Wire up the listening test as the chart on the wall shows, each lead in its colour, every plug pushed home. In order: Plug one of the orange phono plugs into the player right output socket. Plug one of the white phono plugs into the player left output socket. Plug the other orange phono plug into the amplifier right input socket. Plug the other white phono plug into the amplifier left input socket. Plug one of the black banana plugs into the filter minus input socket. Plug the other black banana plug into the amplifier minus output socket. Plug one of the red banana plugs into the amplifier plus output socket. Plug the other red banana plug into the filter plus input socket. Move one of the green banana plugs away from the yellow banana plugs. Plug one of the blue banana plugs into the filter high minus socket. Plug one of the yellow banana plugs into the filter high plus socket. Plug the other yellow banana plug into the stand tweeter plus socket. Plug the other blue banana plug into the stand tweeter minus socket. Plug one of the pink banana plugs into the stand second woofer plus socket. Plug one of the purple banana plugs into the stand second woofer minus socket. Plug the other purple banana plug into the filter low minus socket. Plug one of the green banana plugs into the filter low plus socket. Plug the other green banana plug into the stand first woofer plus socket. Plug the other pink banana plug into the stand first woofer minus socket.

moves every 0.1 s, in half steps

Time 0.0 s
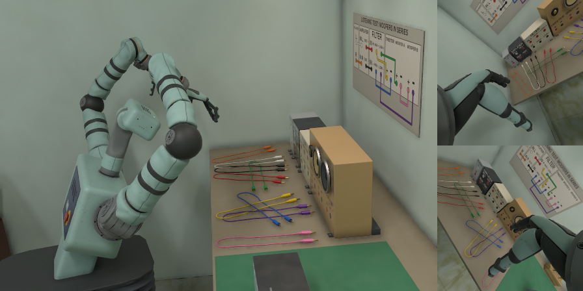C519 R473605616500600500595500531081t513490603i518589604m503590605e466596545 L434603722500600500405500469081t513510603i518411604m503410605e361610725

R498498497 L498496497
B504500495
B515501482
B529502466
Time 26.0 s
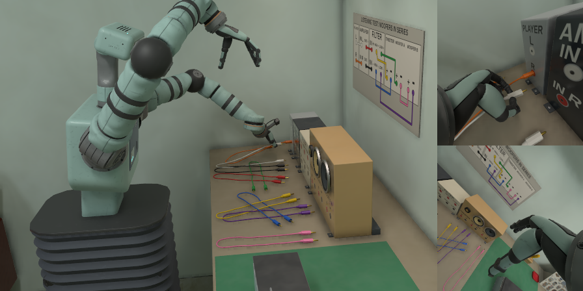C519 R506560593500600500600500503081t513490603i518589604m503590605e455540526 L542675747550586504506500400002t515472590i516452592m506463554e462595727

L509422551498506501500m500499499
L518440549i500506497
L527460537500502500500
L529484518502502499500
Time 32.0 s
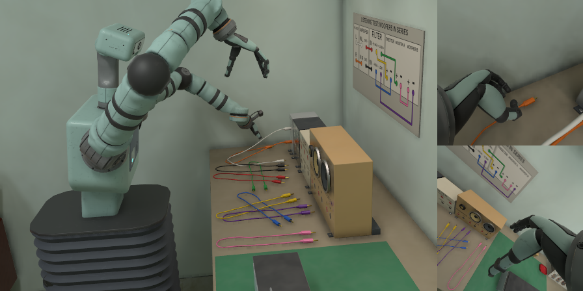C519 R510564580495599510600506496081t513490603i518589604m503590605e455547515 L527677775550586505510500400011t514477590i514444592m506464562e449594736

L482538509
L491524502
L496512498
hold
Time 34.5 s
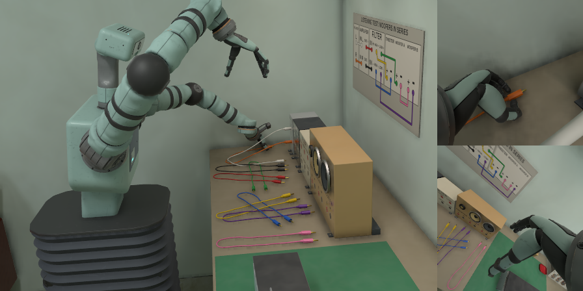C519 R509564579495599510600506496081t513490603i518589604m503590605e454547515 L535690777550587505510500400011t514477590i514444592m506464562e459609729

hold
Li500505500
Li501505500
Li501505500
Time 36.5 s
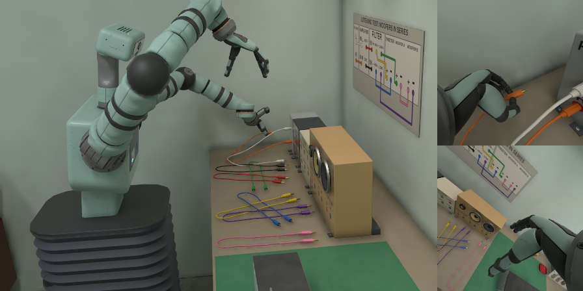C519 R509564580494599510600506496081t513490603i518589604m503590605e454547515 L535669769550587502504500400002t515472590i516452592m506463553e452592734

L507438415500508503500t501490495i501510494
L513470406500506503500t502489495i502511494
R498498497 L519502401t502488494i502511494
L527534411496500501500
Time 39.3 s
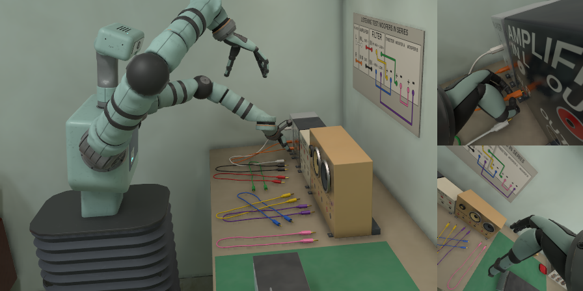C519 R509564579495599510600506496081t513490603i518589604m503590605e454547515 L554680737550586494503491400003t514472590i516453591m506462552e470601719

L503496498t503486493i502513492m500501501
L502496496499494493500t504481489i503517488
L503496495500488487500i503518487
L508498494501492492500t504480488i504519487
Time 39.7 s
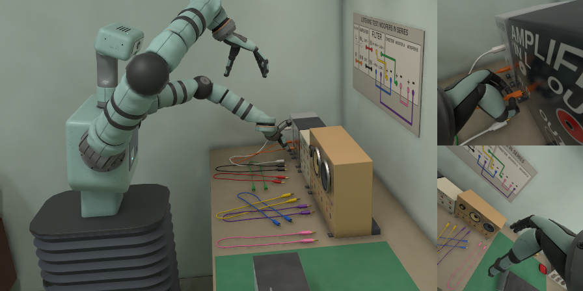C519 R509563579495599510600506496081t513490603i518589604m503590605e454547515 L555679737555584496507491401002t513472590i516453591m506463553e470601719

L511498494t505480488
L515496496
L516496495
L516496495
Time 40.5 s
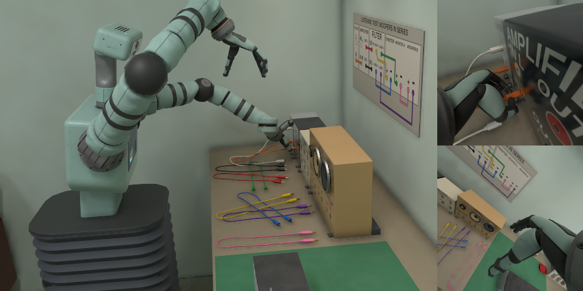C519 R509563579495599510600506496081t513490603i518589604m503590605e455547515 L557679736556583497509491401001t512471589i515452592m506463553e472603717

L506496498t504485492i504516490
L499496498t501495498i501506497
L496496498t500501500i500499500
L498494497t500501500
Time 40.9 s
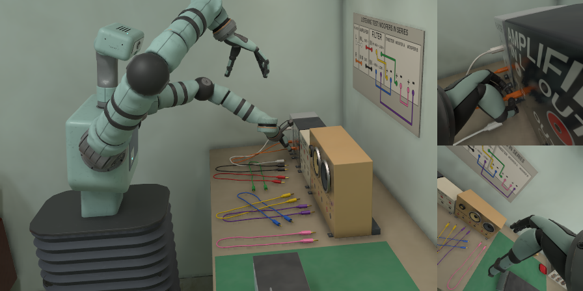C519 R510564579494599510600506496081t513490603i518589604m503590605e455547515 L557679736556583497508491401002t512472590i515452592m506463553e471602718

R496496498500500500500 L495484497t500502500i500498500
L488470497t500503500i500498500
L467454493501500502500t500506501i499494499m500500501
L446452486505502503500t501504501i499494500m500501505
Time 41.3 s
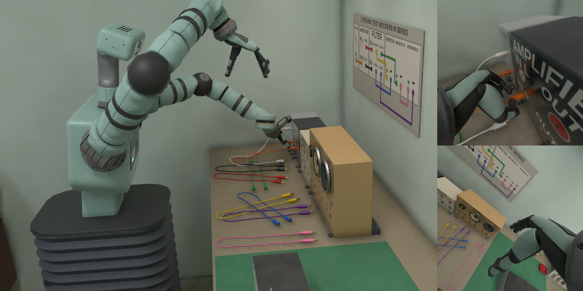C519 R510564579494599510600506496081t513490603i518589604m503590605e454547515 L553674736555583498508492401007t512475590i515448592m506463553e468596721

L428480473508504507500m500501506
L418514463509504508500t502501500m500501506
L429534467508504507500m500500505e497494502
L446542473505502506500
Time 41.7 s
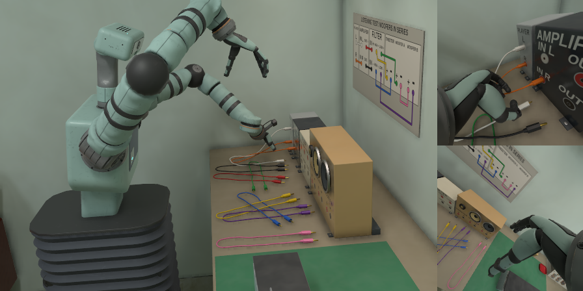C519 R509563579494599510600506496081t513490603i518589604m503590605e454547515 L538675729552585501505498400011t514477590i514444592m506464560e463590725

L468540482504500505500
L484530492
L492514496
hold
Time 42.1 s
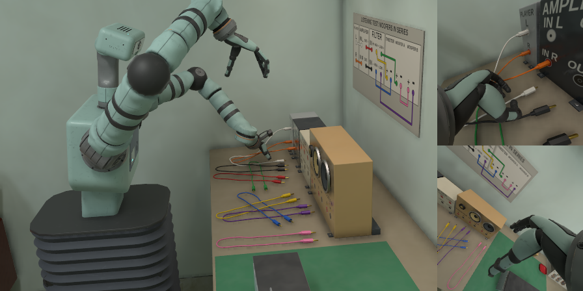C519 R510564579494599510600506496081t513490603i518589604m503590605e454547515 L533682727550586503505500400011t514477590i514444592m506464562e465593724

hold
hold
L503510500
L507522502
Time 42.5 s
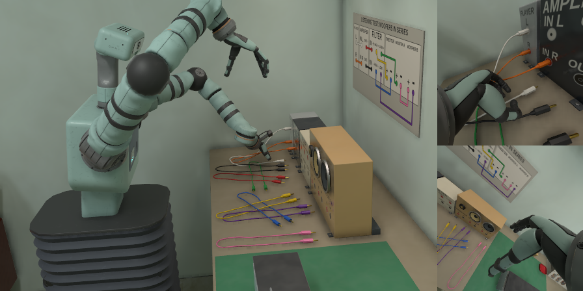C519 R509563579494599510600506496081t513490603i518589604m503590605e454547515 L533684727550586502505500400011t514477590i514444592m506464562e465594724

L521518511
L536512517
L535510516
L527510512
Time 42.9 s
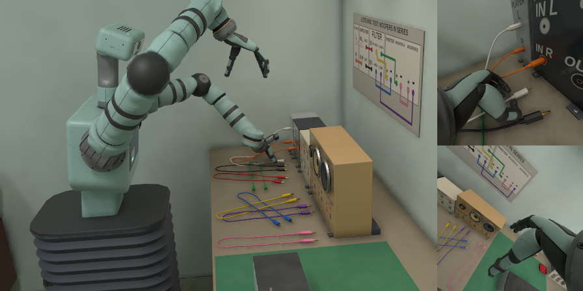C519 R510564579494599510600506496081t513490603i518589604m503590605e454547515 L540688730550587502505500400012t514477590i514444592m506464562e468599721

L515510506
L504510502
hold
hold
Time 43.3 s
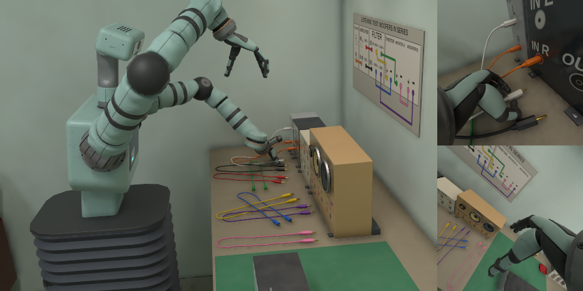C519 R509563579494599510600506496081t513490603i518589604m503590605e454547515 L543690731550586503505500400011t514477590i514444592m506464562e470602719

Lt500498500i500503500
Lt501495500i501505500
hold
L499498498i500505500
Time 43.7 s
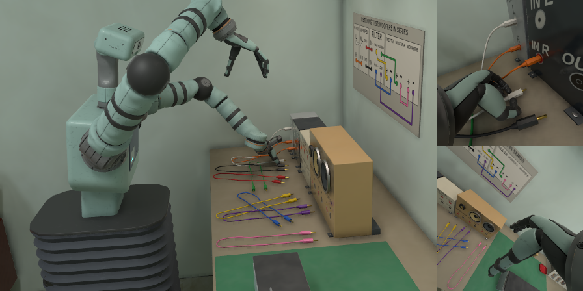C519 R510564579494599510600506496081t513490603i518589604m503590605e454547515 L542690731550586503505500400005t515474590i515448592m506464562e470602719

Lt500498500i501505500
hold
Lt499501499i500502499
Lt500495498i501506497m500500499
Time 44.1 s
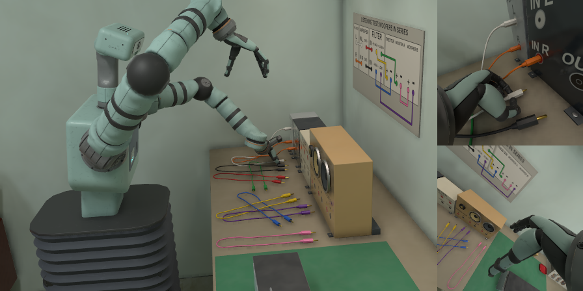C519 R510564579494599510600506496081t513490603i518589604m503590605e454547515 L543690731550586503505500400004t515473590i515451592m506464562e470602719

Lt501490495i502511494m500500497
Lt501492497i502508496
Lt500495498i500505498m500500497
Lm500500497
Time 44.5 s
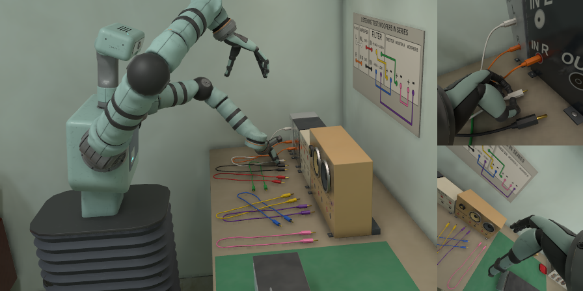C519 R510564579494599510600506496081t513490603i518589604m503590605e454547515 L543690731550586502505500400002t515472590i516453591m506464559e470602719

hold
Lm500500497
L497496500
L497486500
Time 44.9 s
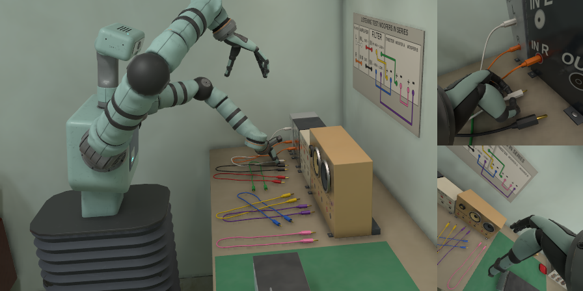C519 R510564579494599510600506496081t513490603i518589604m503590605e454547515 L543690731550587503505500400002t514472590i515453591m506463555e470602719

L497470500m500500498
L498450501
L502434506
L504422512500502500500i501506497m500499499
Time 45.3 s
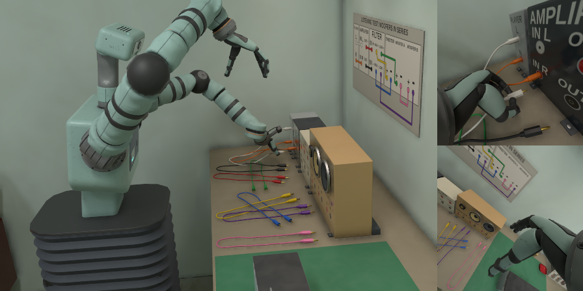C519 R510564579494599510600506496081t513490603i518589604m503590605e454547515 L543679732550586502505500400002t514472590i515453591m506463554e467596722

L508416517
L515426516500502500500m500499499
L521444514500502500500
L525466509
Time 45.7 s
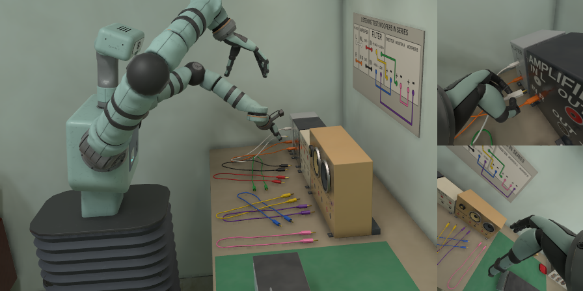C519 R509563579494599510600506496081t513490603i518589604m503590605e454547515 L547665736550586501503500400003t514473590i515453591m506462553e464588724

L524486504
L513494500
hold
hold
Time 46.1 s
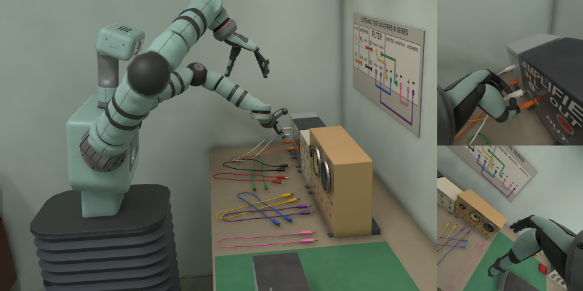C519 R510564579494599510600506496081t513490603i518589604m503590605e454547515 L550665736550587501503500400003t514473590i515453591m506462553e465589722

hold
hold
hold
L499498498
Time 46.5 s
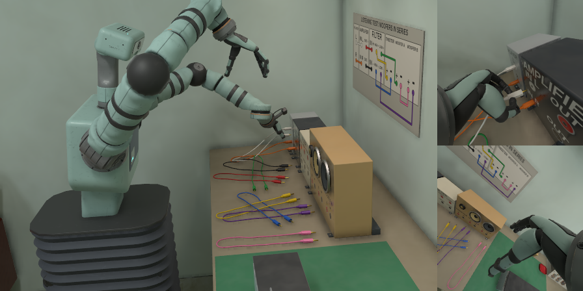C519 R510564579494599510600506496081t513490603i518589604m503590605e454547515 L550665736550586501503500400003t514473590i515453591m506462553e465589722

L497498500
L497498500
hold
hold
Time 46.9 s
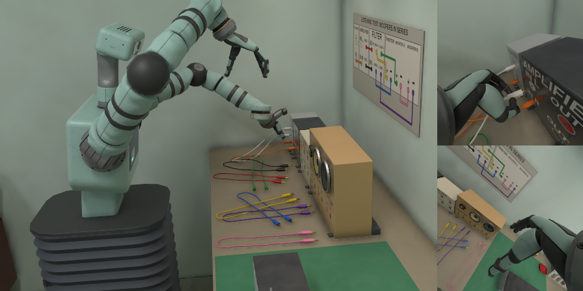C519 R510564579494599510600506496081t513490603i518589604m503590605e454547515 L550665736550586501503500400003t514473590i515453591m506462553e465589722

hold
hold
hold
L504496502
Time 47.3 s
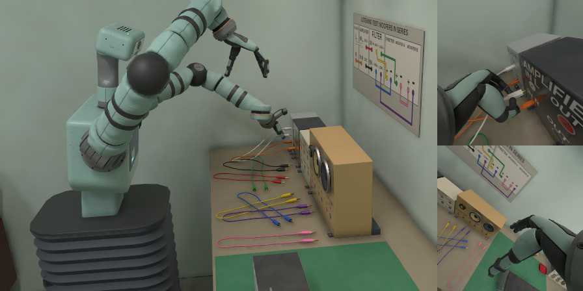C519 R510564579494599510600506496081t513490603i518589604m503590605e454547515 L550665736550586501503500400003t514473590i515453591m506462553e465589722

L509496505
L510496503
L507494499
L506494498
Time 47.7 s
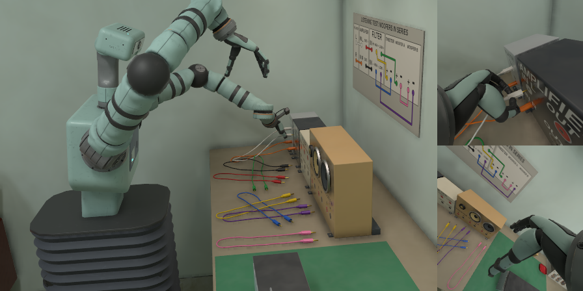C519 R510564579494599510600506496081t513490603i518589604m503590605e454547515 L552665737550587501503500400003t514473590i515453591m506462553e467590721

L506496498
L506496498
L504494499
L503496498500498497500
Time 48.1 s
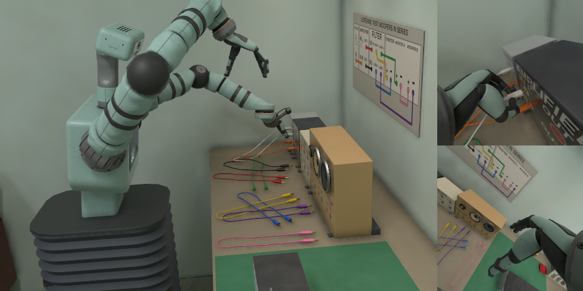C519 R509563579494599510600506496081t513490603i518589604m503590605e454547515 L554665737550586502504500400003t514472590i515453591m506462553e468591720

L502496496501494494500t501493498i501507497
L502496496502492493500t502492497i502508496
L502498496501492494500t503491496i502509495
L503498495t503490495i502510494
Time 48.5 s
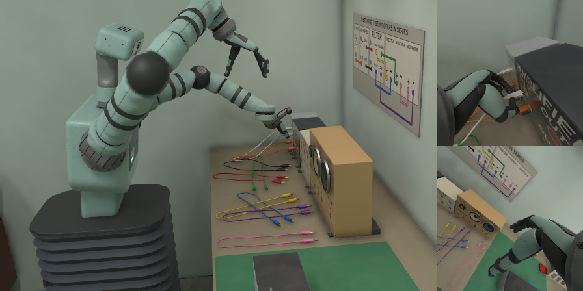C519 R509563579494599510600506496081t513490603i518589604m503590605e454547515 L554665737554584505509500400002t514472590i517453591m506462553e468591720

L506496495t503489495i501511494
Lt503488495i501511494
hold
L502496499
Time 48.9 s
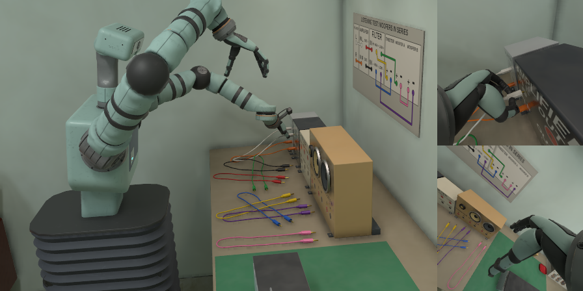C519 R509563579494599510600506496081t513490603i518589604m503590605e454547515 L554665737554584505509500400002t513472590i515453591m506462553e469592719

hold
hold
hold
L506498498t504486493i503513492
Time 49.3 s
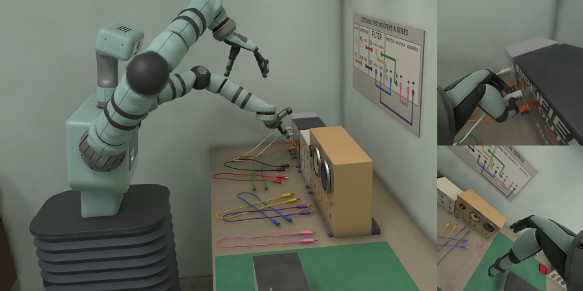C519 R509563579494599510600506496081t513490603i518589604m503590605e454547515 L555665737554584505509500400002t513472590i516453591m506462553e469592719

L510498497t504481489i504517488
L513498495t505480488i504518487
L516498495
L519498495i504519487
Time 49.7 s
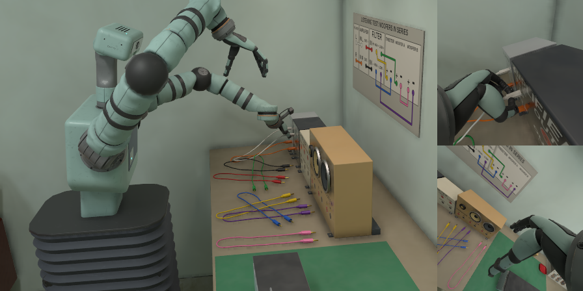C519 R509563580494599510600506496081t513490603i518589604m503590605e455547515 L556665737554584505510500400001t513471589i516453591m506462553e470593718

L518498496
hold
hold
hold
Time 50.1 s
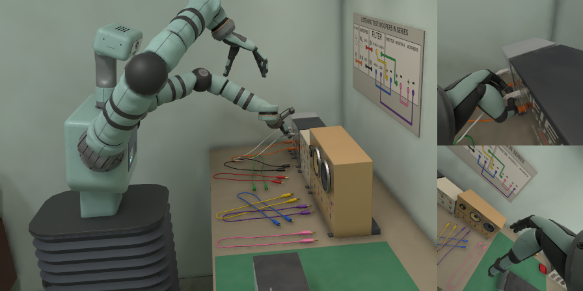C519 R509563579494599510600506496081t513490603i518589604m503590605e455547515 L557665737554584505510500400001t512471589i516453591m506462553e471594717

L505496496t504485492i503515491
L499496498t501495498i501506498
L497496500t500501500i500501500
L498494497t500501500i500499500
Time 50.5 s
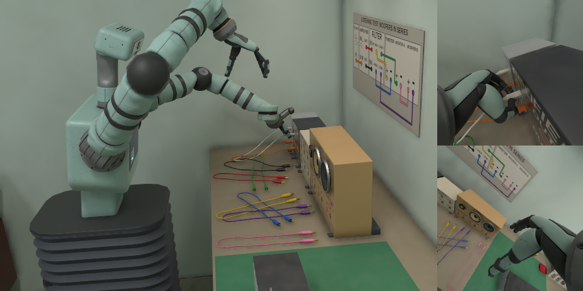C519 R510564579494599510600506496081t513490603i518589604m503590605e455547515 L556664737554584505509500400003t511472589i515452592m506462553e470592718

L494484492t500502500i500498500
L487470487i500498499
L475456471501498502500t500506500i499494499m500500501
L463446450501498504500t501504501i499494499m500501505
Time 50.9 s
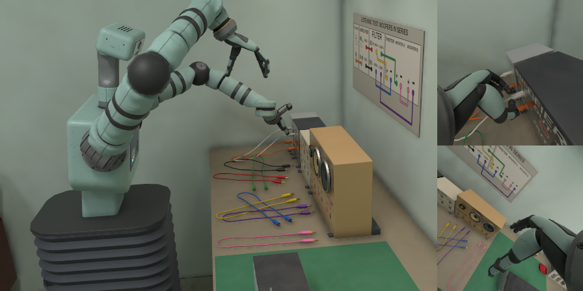C519 R510564580494599510600506496081t513490603i518589604m503590605e454547515 L553658732553584505510500400009t511476589i515447591m506462553e468587719

L457446429502496506500t502503501m500502506
L452454416505494506500m500501506
L452464406508494507500t502500500m499500505e514456463
L454472402509494508500t501500500e522456450
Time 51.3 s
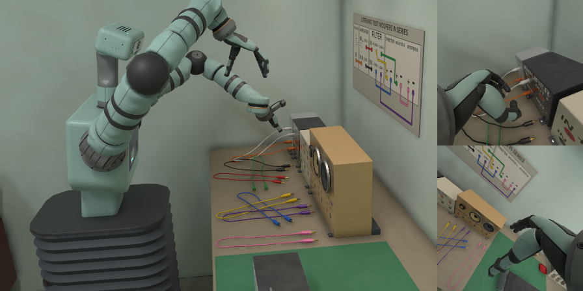C519 R509563579494599510600506496081t513490603i518589604m503590605e454547515 L544650716550586510513504401012t513478590i514443591m506464560e467576716

L454478402511492507500e530468441
L454486399511492507500m500500501
L453492397511492507500
L454498399509492505500
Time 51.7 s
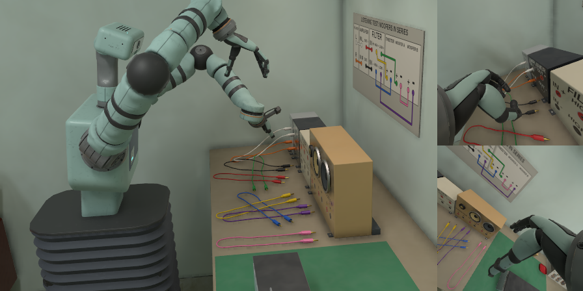C519 R510564579494599510600506496081t513490603i518589604m503590605e454547515 L533647692545587521519513403012t514478590i514443591m505464562e474570702

L461502411508494504500m500500501
L466504425508496504500
L475506446507498502500
L483504465
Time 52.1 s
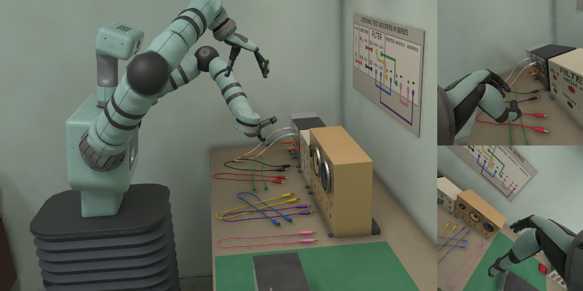C519 R510564579494599510600506496081t513490603i518589604m503590605e454547515 L527648677544586527521519404012t514478590i514443591m505464562e479569689

L492500483
L496498495
hold
hold
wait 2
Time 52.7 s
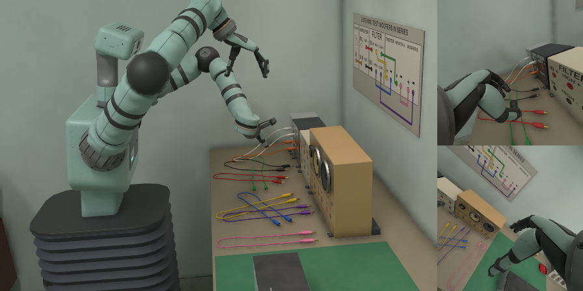C519 R510564579494599510600506496081t513490603i518589604m503590605e454547515 L526648676543586526521519404012t514478590i514443591m505464562e479570687

B501503500
B503510500
B506520500
B509531500
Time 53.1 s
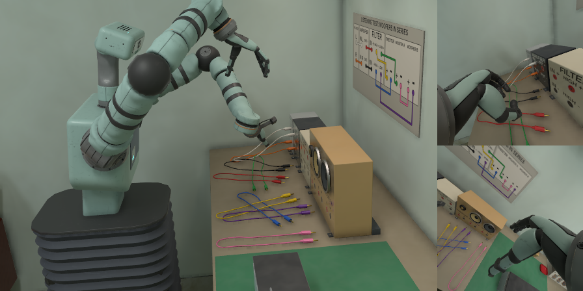C519 R510564582494599511600506496081t513490603i518589604m503590605e456546520 L527648679543586527521520404012t514478590i514443591m505464562e481570692

B512541500
B514549500
B515555500
B517559500
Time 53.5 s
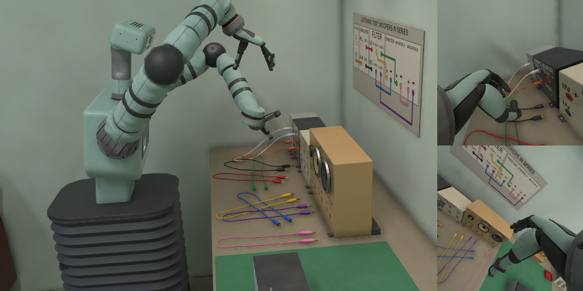C519 R516564605494599510600506496081t513490603i518589604m503590605e461546541 L533649702543586526521519404012t514478590i514443591m505464562e486570713

B518561500
B517562500
B517560500
L497496502 B516556500
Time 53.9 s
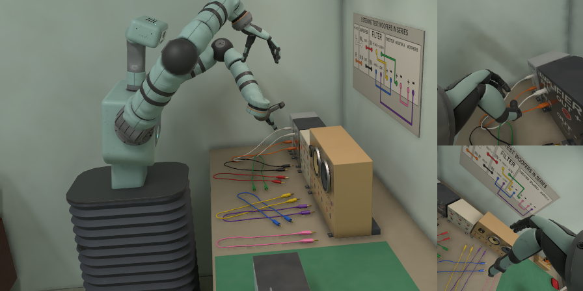C519 R523564632494599510600506496081t513490603i518589604m503590605e468547568 L540649729543586526520519404012t514478590i514443591m505464562e493570740

B514550500
B512542500
B510533500
B507523500
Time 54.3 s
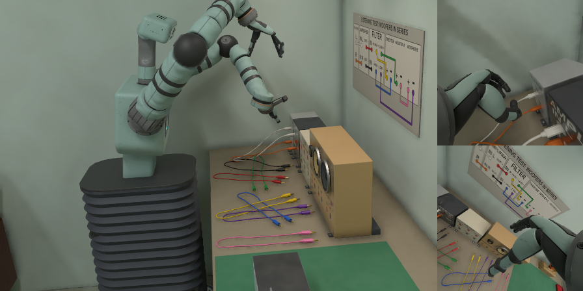C519 R528563653494599510600506496081t513490603i518589604m503590605e473547587 L545649749543586526520519404012t514478590i514443591m505464562e498569759

B503512500
hold
hold
hold
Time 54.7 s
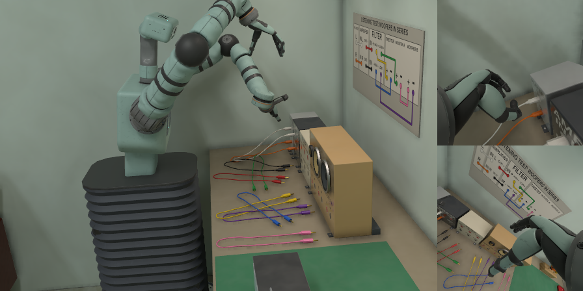C519 R529563654494599510600506496081t513490603i518589604m503590605e473547590 L545648751543586526520519404012t514478590i514443591m505464562e499569762

hold
hold
hold
hold
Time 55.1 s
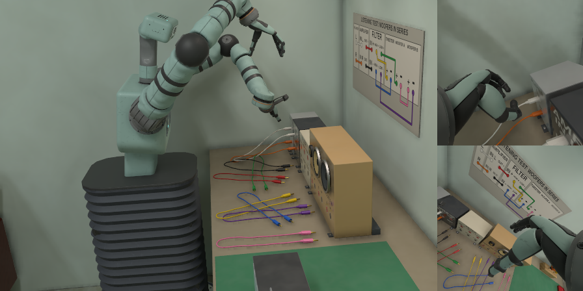C519 R529564655494599510600506496081t513490603i518589604m503590605e474547590 L546649751543586526521519404012t514478590i514443591m505464562e499570762

hold
hold
hold
L493500488
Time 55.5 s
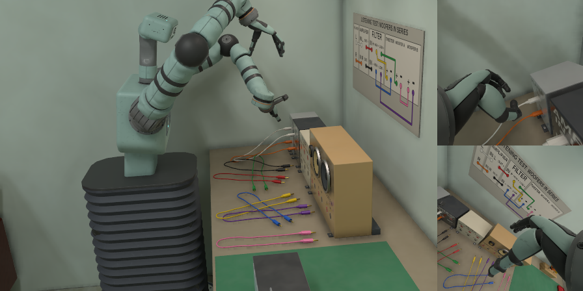C519 R529564654494599510600506496081t513490603i518589604m503590605e474547590 L546648751543586526521519404012t514478590i514443591m505464562e499569762

L487506470503500500500
L478512449
L471518431503500500500
L467528416503502500500
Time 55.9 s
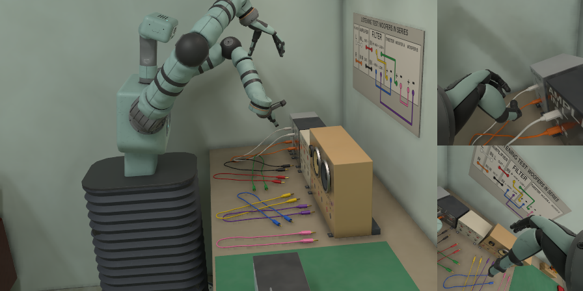C519 R529564655494599510600506496081t513490603i518589604m503590605e474547590 L541651740543586528520521404012t514478590i514443591m505464562e501572753

L465538410502506499500
L467548412496510498500
L470556419490514497500
L473566430485520497500
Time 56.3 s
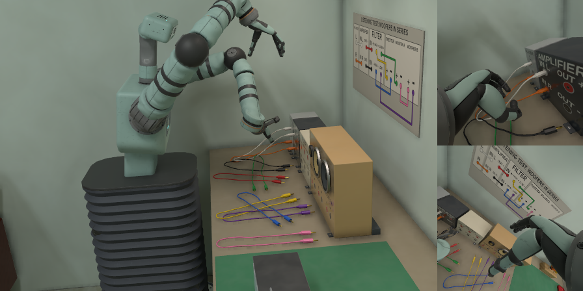C519 R529564654494599510600506496081t513490603i518589604m503590605e474547590 L535662720546585523514519403012t514478590i514443591m505464562e504581738

L476572440478524497500e511564491
L484566457476524498500e510560510
L492556476479520499500e508550517
L497544490486514498500
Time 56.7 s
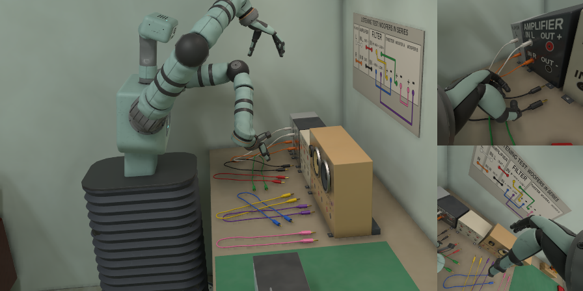C519 R529564654494599510600506496081t513490603i518589604m503590605e474547590 L531678709550587502498504400012t514478590i514443591m505464562e506593738

L498530497492508499500
L497516500
hold
hold
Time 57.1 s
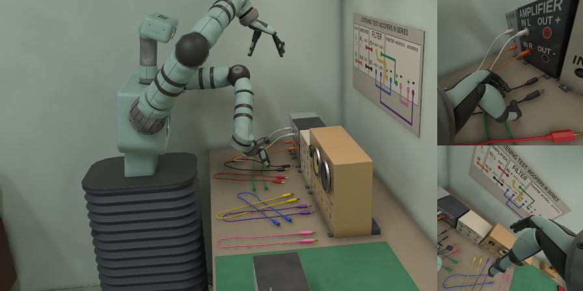C519 R529564654494599510600506496081t513490603i518589604m503590605e474547590 L531683708550587497494500400012t514478590i514443591m505464562e507597738

hold
hold
L500496503
L499496506
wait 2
